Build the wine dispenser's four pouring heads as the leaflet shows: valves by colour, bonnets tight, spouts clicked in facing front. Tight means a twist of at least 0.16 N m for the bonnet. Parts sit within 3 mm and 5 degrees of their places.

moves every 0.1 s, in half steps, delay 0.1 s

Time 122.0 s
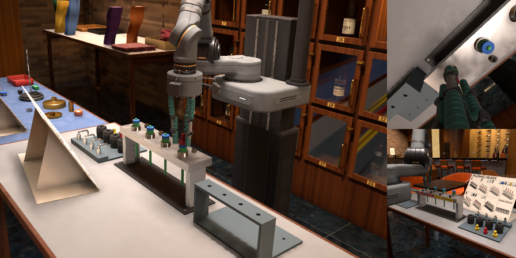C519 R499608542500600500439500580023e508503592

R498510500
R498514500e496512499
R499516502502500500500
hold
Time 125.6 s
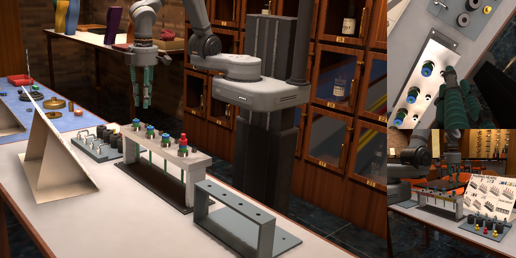C519 R461601613500600500466501594032e497492644

R451508591500510502500
R453510590500510502500
R453508592502512500500
R451506591502512500500
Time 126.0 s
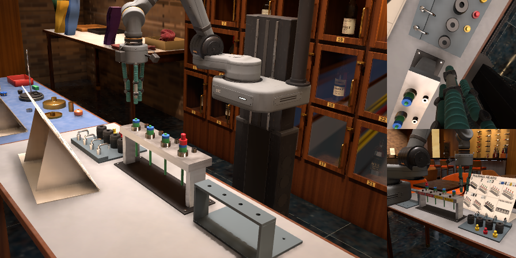C519 R450603634501600500474501597032e492493654

R451506591500512502500
R453508590500512502500
R454512590502512501500
R458526581502510501500
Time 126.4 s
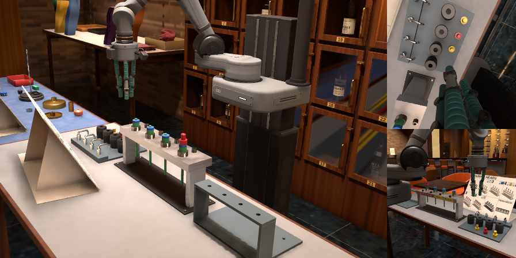C519 R441604651501600499482501598032e488495661

R461542567500510502500
R471562549
R483578529
R491584513
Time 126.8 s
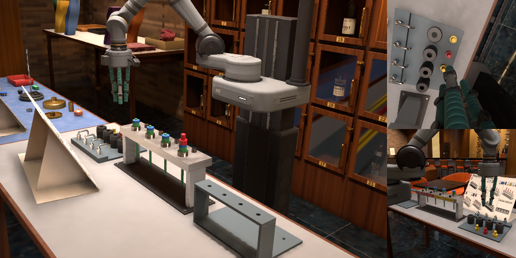C519 R434618665501600499487501599032e476503668

R495588503e459548502
R498588500e461552501
R500584500e463552499
R500572498500500502500e468546498
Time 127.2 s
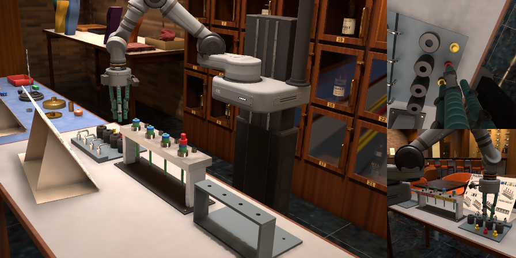C519 R433637666500600500487500599032e467515669

R501560496
R501544496
R501530498
R500514500
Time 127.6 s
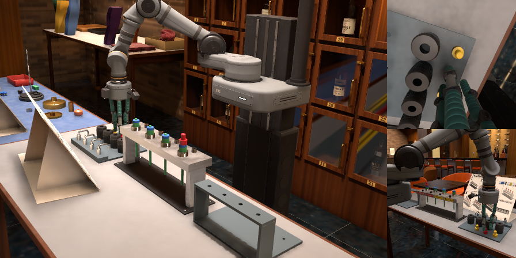C519 R433647666500600500487500599032e462522668

hold
hold
hold
R500504498
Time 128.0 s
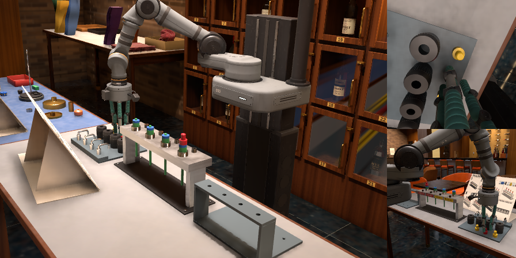C519 R433648666500600500487500599032e462522668

R499508496
R499508496
R500506498
R500504500
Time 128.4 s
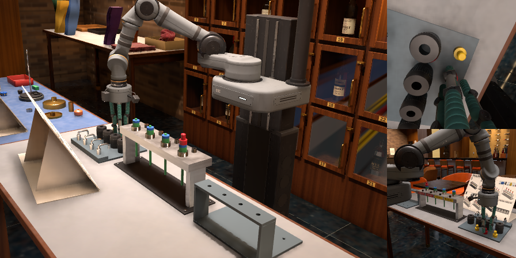C519 R433649665500600500487500599032e461524668

hold
hold
R500500500500500500477
hold
hold
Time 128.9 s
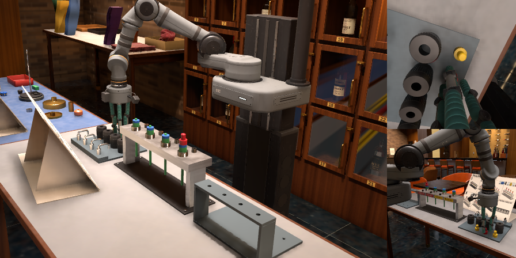C519 R433649665500600500487500599026e461524668

hold
hold
hold
hold
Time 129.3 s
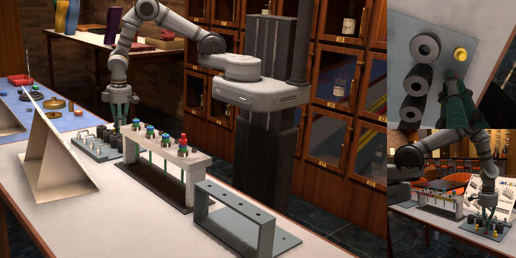C519 R433649665500600500487500599013e461524668

R500500500500500500495
R500500500500500500504
hold
hold
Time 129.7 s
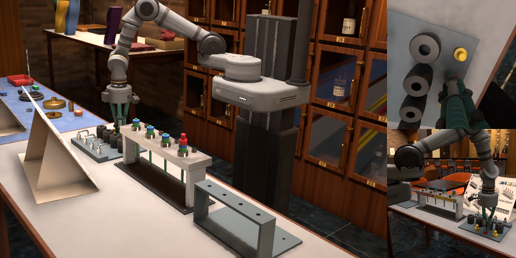C519 R433649665500600500487500599013e461524668

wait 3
R500488500
R500476500
R501464498
R501458498
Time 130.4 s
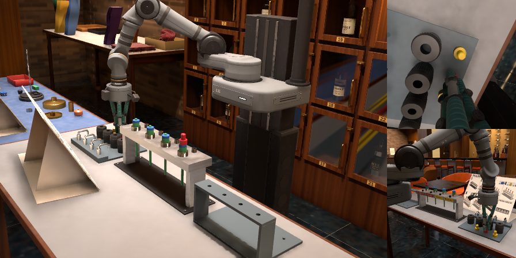C519 R433646665500600500487500599013e463520668

R501452498
R500446500
R500432500
R500418500
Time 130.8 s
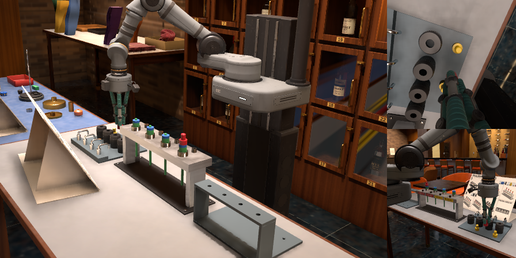C519 R433636665499600500487500599013e467514668

R498410500
R498406499
R501404498
R507406494
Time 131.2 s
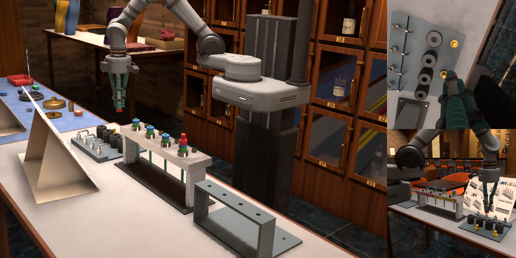C519 R433614665499600500487500599013e480501668

R516416471500496498500
R528434446501492498500
R536462423501490498500
R542486413501488498500
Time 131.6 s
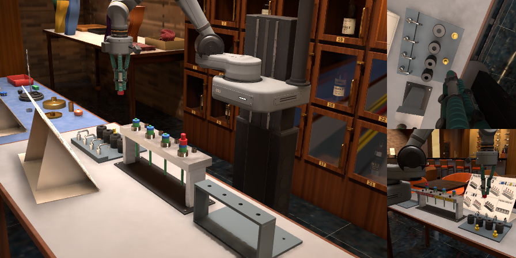C519 R436598659499600500484500599013e487495665

R546496410500486498500
R547498408498486499500e523492467
R545498408498486499500e518494467
R543498409500488498500e515496461
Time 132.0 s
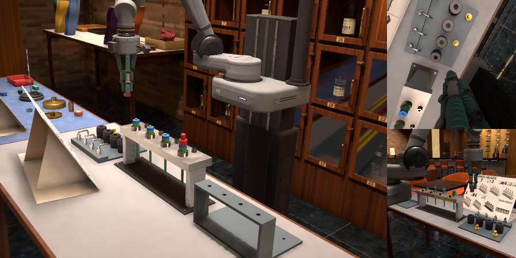C519 R446596639499600500475499597013e494492657

R544500404500488498500e512496458
R546500404500486500500
R545498406498486500500
R546498410498488499500
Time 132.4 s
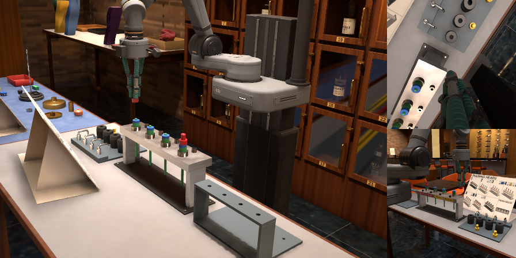C519 R456596619500600501465499594013e497491648

R544498411498488499500
R543498409500486500500
R544496411500486500500
R546496412500486498500
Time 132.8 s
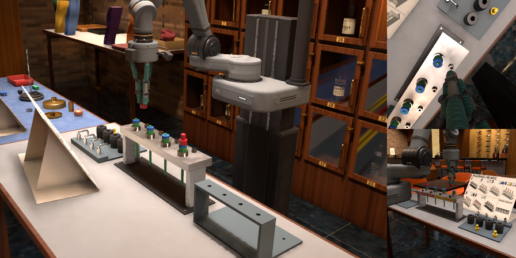C519 R465596599500600500456499590013e499491637

R547496414498488499500
R546498412498488500500
R544496413498488500500
R541498418500488500500
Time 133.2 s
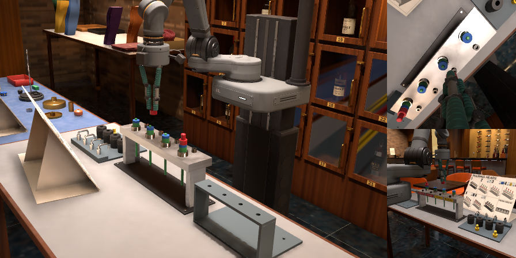C519 R477595577500600500446500584013e501493621

R534500432500488500500
R528504446498490499500
R519508462498494499500
R513512476
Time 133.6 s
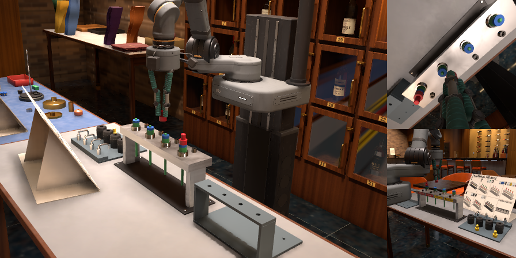C519 R484595563500600500440500580013e503495611

R507516486
R502522493
R500522498
R498518500
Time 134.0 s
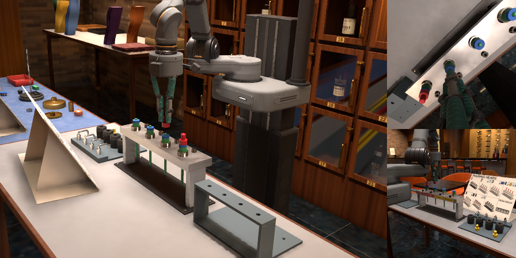C519 R485599560500600500440500580013e503496609

R498512500
R500504500
hold
hold
